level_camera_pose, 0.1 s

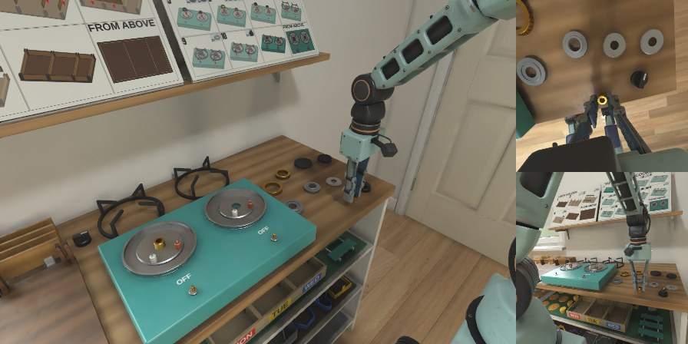R 244 469 632, 0 100 0, 77 0 64, 20. Base. Camera 1291, -1 53 85, 100 2 0
R561617408500600500577500564020 B500500500

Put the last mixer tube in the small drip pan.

R558610408500600500577500564000
